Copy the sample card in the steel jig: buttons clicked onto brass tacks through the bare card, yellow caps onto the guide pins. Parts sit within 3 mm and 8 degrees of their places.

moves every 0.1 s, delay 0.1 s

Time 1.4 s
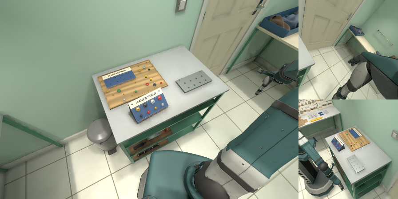C557 R656641362499600501572500570096t515488623i521606624m504606625e585544285 E512557

hold
B500500502
B501500507
B501500515
B502500524
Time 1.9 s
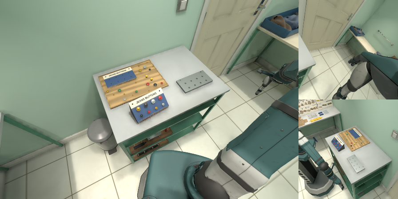C557 R656642362499600501572500570096t515488623i521606624m504606625e584544285 E512557

R499500500 B502500532
B503500539
R499500501 B504500546
B504500553
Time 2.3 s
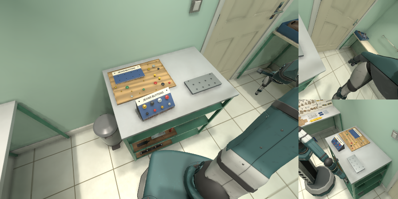C557 R656641362499600501572500570096t515488623i521606624m504606625e584544286 E512557

B504500560
B505500565
B506500570
R500500501 B506500575
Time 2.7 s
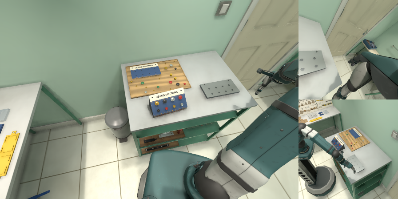C557 R656641362499600501572500570096t515488623i521606624m504606625e584544285 E512557

R499500501 B506500579
B506500582
B507501585
B507501588
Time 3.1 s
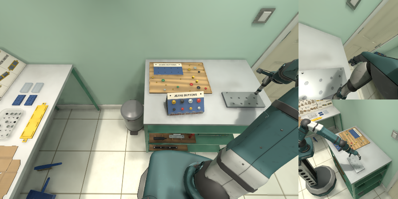C557 R656642362499600501572500570096t515488623i521606624m504606625e584544286 E512557

B507501589
B507501588
B507501588
B507501588
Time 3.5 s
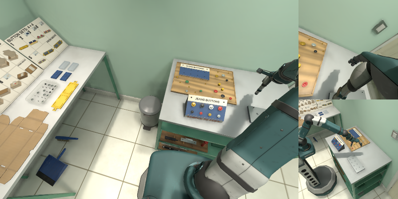C557 R656641362499600501572500570096t515488623i521606624m504606625e584544285 E512557

B507501586
B507501584
B506501580
B506500576
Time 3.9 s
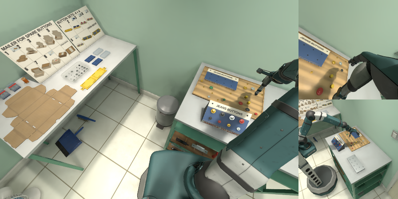C557 R656642362499600501572500570096t515488623i521606624m504606625e584544285 E512557

B505500572
B505500567
R500500500 B505500562
B505500556
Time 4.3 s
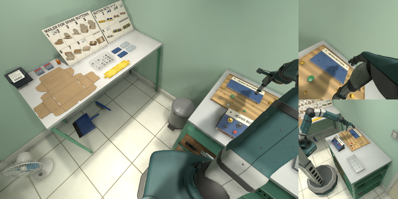C557 R656641362499600501572500570096t515488623i521606624m504606625e585544286 E512557

B504500549
B503500542
R500499499 B502500534
B502500527
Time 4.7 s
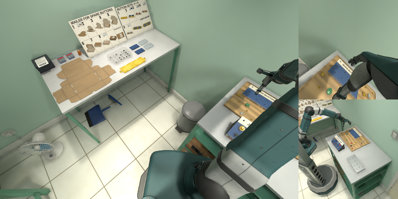C557 R656641362499600501572500570096t515488623i521606624m504606625e585544285 E512557

R501500500 B502500519
B501500511
R501500499
hold
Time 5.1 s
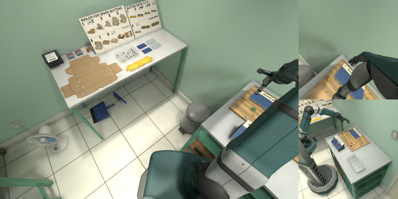C557 R656642362499600501572500570096t515488623i521606624m504606625e585544285 E512557

hold
R500501501
hold
hold
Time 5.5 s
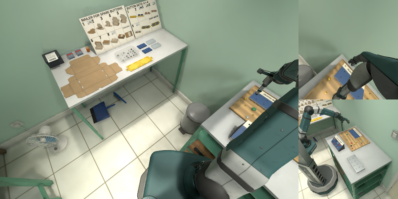C557 R657642362499600501572500570096t515488623i521606624m504606625e585544285 E512557

hold
E496499
E478497
E449492
E415487
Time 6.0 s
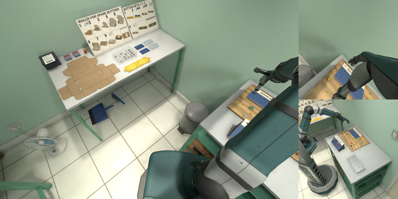C556 R647642372499600501567500575096t515488623i521606624m504606625e580544291 E508556

E383483
E359479
E346477
E345477
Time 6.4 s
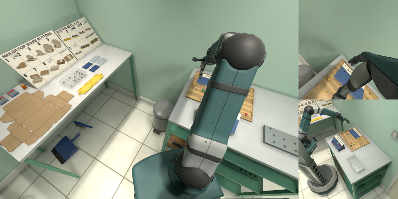C552 R555644426499600500520500598096t515488623i521606624m504606625e538546322 E477551

E355478
E376481
E407486
E443492
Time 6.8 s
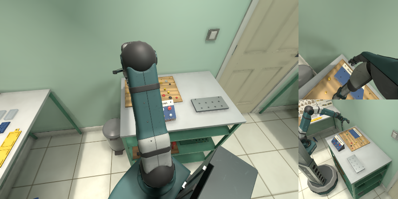C547 R442645423499600500466500594096t515488623i521606624m504606625e483548327 E446547

hold
hold
hold
hold
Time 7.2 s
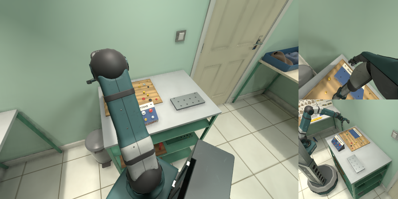C546 R423646417499600500457500590096t515488623i521606624m504606625e473548324 E440546

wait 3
Ri499500500m500493500
Ri497500500m500467494
Ri495500500m501444473
Ri495500500m502448456
Rm502470460
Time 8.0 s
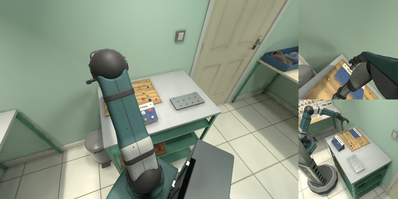C546 R423646417499600500457500590080t515488623i517605624m504561611e473548324 E440546

Rm501491477
Rm500497491
Rm500500494
hold
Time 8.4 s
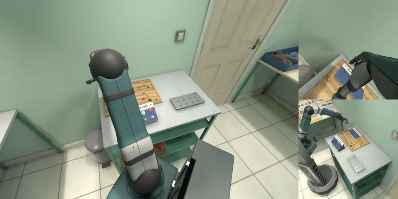C546 R423646417499600500457500590071t515488623i515605624m506543578e473548324 E440546

hold
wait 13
R501501500
R504506499
R508513498500501500500t500505502i500490502
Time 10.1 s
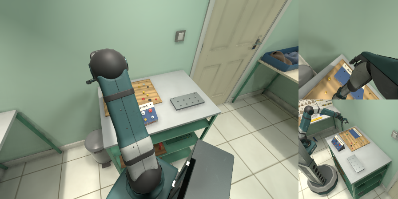C546 R423646417499600500457500590072t515488623i515605624m506544574e473548324 E440546

R511520497t500512501i500483498
R513526496500502500500t500511501i500484497
R514532495t500511499i500487489
R514536494500501499500t500510494i501488484
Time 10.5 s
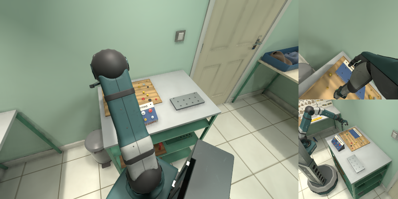C546 R428655415499600500459500591052t515499624i515588622m506544574e473550327 E440546

R513535495500501499500t500512488i501489487
R511531497t500512484i501490493
R508523498500501500500t501511487i501490498
R505517498500501500500t501512493i501488500
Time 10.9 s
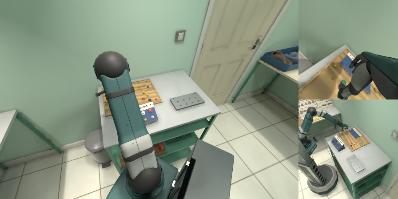C546 R433669413500600500460500591030t516514611i516574608m506544574e473554332 E440546

R503509499t501510497i501489500
Rt501511499i501495500
Ri501496500
R500500500t501506500i500498500
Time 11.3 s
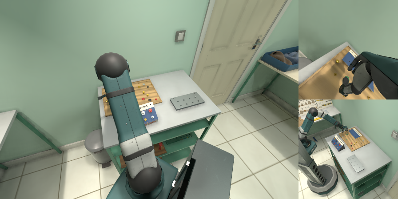C546 R434672413500600500460500592012t517526607i518563608m506544574e472555333 E440546

Rt500499500i500497499
Rt500504497i501490495m500500498
Rt500502500i500500499m501500500
Rt500504500i499502501m500500501
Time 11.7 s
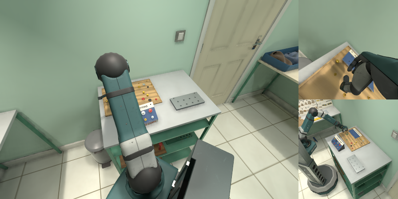C546 R434672413500600500460500592005t517531605i519557606m506544573e472555333 E440546

Ri499505503
hold
hold
R498505499
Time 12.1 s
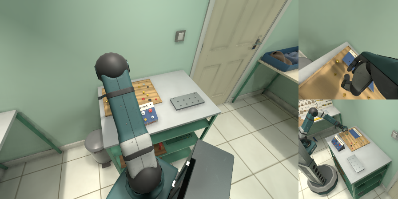C546 R434672413500600500460500592004t517533606i518561608m506544575e472555333 E440546

R497510499
R495515498500499500500
R495516498
R495515498
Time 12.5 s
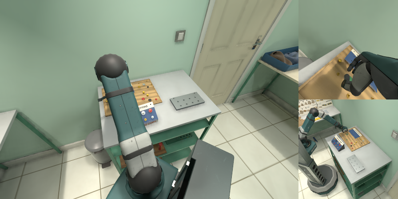C546 R432677412500600500459500591004t517533606i518561608m506544575e471558335 E440546

R496512499
R498507499
R499502499501500500500
hold
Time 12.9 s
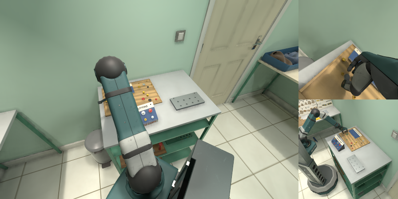C546 R431680412500600500459500591004t517533606i518561608m506544575e470560336 E440546

hold
hold
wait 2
R497505501500499500500
R494510501
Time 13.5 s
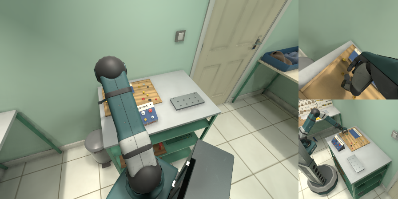C546 R431681412500600500459500591004t517533606i518561608m506544575e469560337 E440546

R495512501
R497510501
R499506500
R500504500
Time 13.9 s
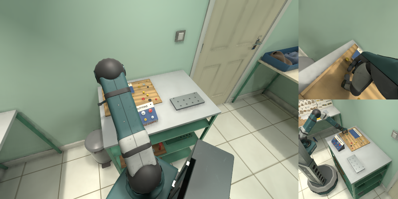C546 R429685413499600500458500591004t517533606i518561608m506544575e468563339 E440546

hold
hold
Rt500505500i500495500
hold
hold
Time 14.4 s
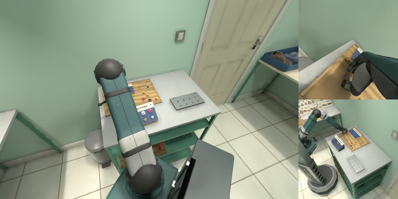C546 R429685413499600501458499591001t517535606i518559608m506544575e468563339 E440546

Ri500495500
Rt500498499i500498499m500500499
Rt501500498i501497498m500500497
hold
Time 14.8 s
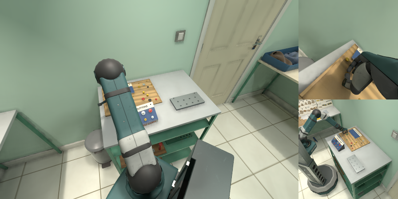C546 R429685413499600500458499591000t517536606i518557608m506544574e468563339 E440546

Rt501503499i501497499m500500497
R500501499t500503499m500500497
Rm500500497
Ri500497499m500500497
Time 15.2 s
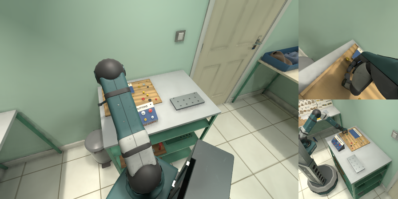C546 R429685413499600500458499591000t518536606i519557607m506544570e468563339 E440546

Rm500500497
Rm500500497
hold
Rm500501498
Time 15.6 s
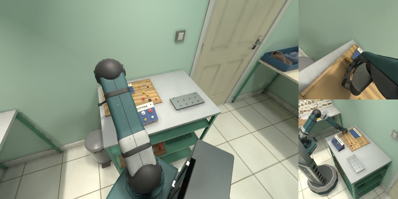C546 R429685413499600500458499591000t518536606i519557607m506544566e468563339 E440546

hold
R501495500
R502489500
R506481500
R512477501500502500500
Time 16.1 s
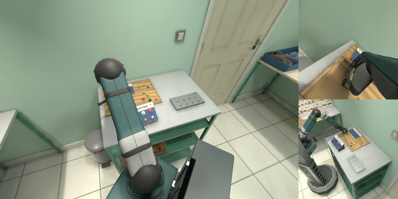C546 R430682412500600500458500591000t518536606i519557608m506545565e469560337 E440546

R523477502499504500500t500502499i500498499m500500501
R534481503499506500500m500499502
R545489504500508500500
R553496505500510500500
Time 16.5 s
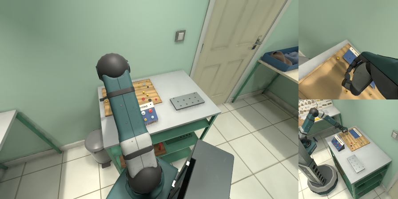C546 R440674413500600500464500593000t518536606i518557608m506544566e476554333 E440546

R557500506500511500500
R558501507500511500500
R559501506500511499500
R559501505499512499500m500500501
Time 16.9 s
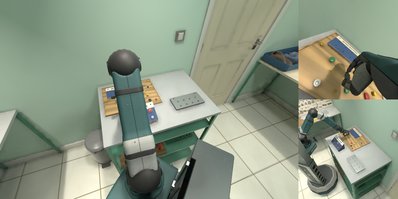C546 R463674415500600500480500598000t518536606i518557608m506544567e485552334 E440546

R559500506500512500500i501497499
R559499506500512500500t500503499m500501499
R560499505500512499500
R560500504500511499500i500496498m500501498
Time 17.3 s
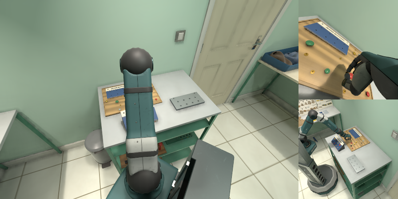C546 R486674417499600500496500600000t518536606i519557608m506544567e494552334 E440546

R560500502500511499500
R560500500500512500500m500500499
R560500496500512500500
R559500492500512499500
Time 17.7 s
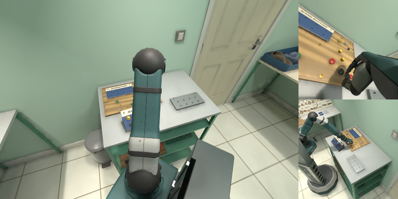C546 R509674418499600500513500599000t518536606i518556608m506545565e504552334 E440546

R558500489500511499500
R557500488500511499500
R557500487500512500500
R557500486500512500500
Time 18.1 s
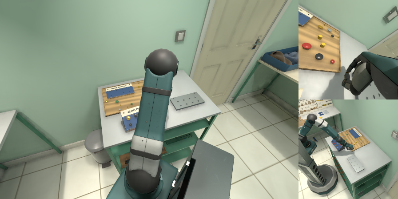C546 R532674414500600500529500596000t518536606i518556608m506545565e513552332 E440546

R552500487500510499500
R546502488500508499500
R538506490500507499500
R530509492500506500500
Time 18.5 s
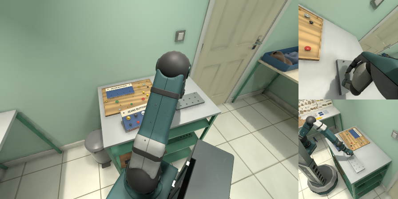C546 R552674409500600500542500591000t518536606i518556608m506545565e520554331 E440546

R519511495500504500500
R511511497t500502499i500498499m500500501
R505507499m500499502
hold
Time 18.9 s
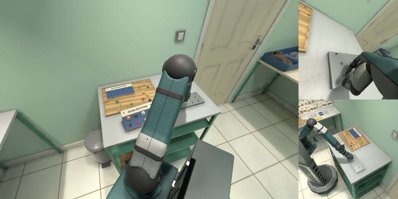C546 R559679407500600500546500589000t518536606i518556608m506545565e524557332 E440546

hold
hold
hold
R501505499
R502509499500501500500
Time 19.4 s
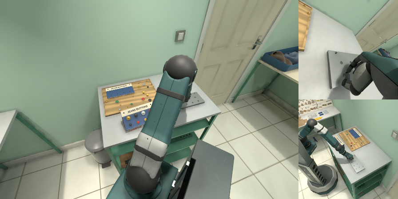C546 R559679407500600500546500589000t518536606i518556608m506544567e524557332 E440546

R502509500
R501506500
R500503500
Rm500500501
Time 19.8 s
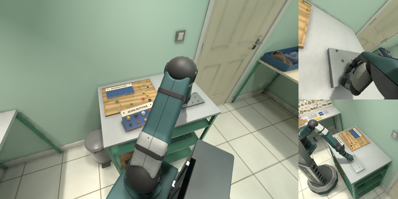C546 R560682407500600500547500588000t518536606i518556608m506544567e525559334 E440546

Rt500501500i500499500
R500500500t500499500i500501500m500500499
Rt500497500i500503500m500500499
hold
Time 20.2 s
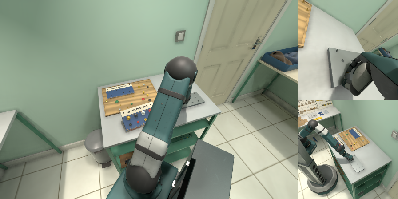C546 R560682407500600500547500588000t518535606i518557608m506543566e525559334 E440546

Rt500499500i500503500m500500502
R500500500m500500506
R501500501m500500506
R502500503m500500505
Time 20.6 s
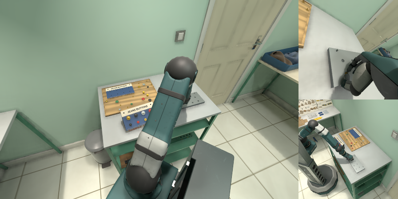C546 R560682407500600500547500588003t518534606i518560608m506543571e525559334 E440546

R502500504
R501500503m500500502
R501500502
hold
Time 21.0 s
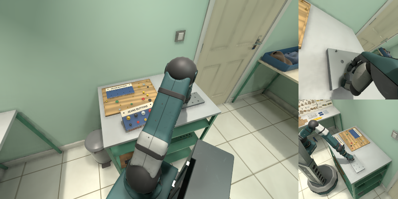C546 R560683409500600500547500588003t518534606i518560608m506543574e525559334 E440546

R500500500
hold
hold
hold
R500497500
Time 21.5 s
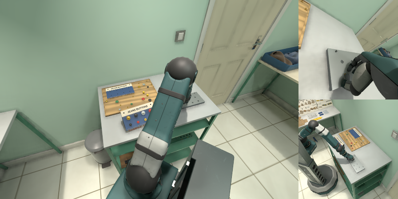C546 R560683409500600500547500588003t518534606i518560608m506543574e525559334 E440546

R499493499
R496487501500499500500
R493483505500498500500
R485483512500497500500
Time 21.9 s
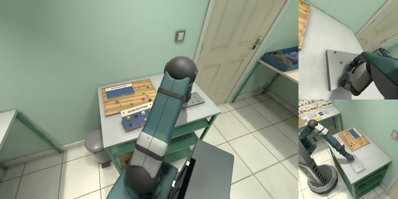C546 R559679409500600500546500589003t518534606i518560608m506543574e523557333 E440546

R477486519500495501500t500499500i499501500
R468491526501494501500
R462495531501495502500
R459499534501496504500
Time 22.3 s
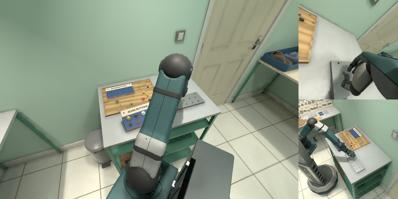C546 R550674417499600501540500592004t517533606i518561608m506543574e518557335 E440546

R457501535502497505500
R456500536503498505500
R455500535503499506500
R455499536503500506500
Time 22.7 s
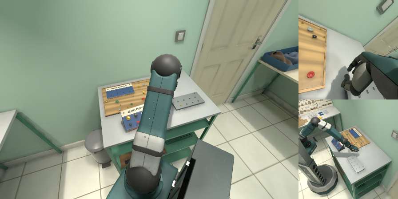C546 R532674432492600503537500593004t517533606i518561608m506543574e512561341 E440546

R455500536503501507500
R455500536503501507500
R455500536503501507500
R456499536503501506500
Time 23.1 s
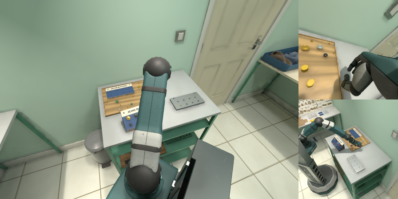C546 R514674447483598506537500593004t517533606i518561608m506543574e505568348 E440546

R456500536503500506500
R456500535503499505500
R457500534503498504500
R461502531502498503500
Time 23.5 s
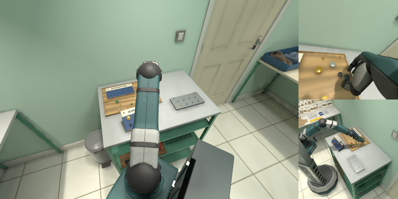C546 R496674462475596509537500593004t517533606i518561608m506543574e498578355 E440546

R466505527501497502500
R473509521501497501500
R479513516
R487514509501499501500
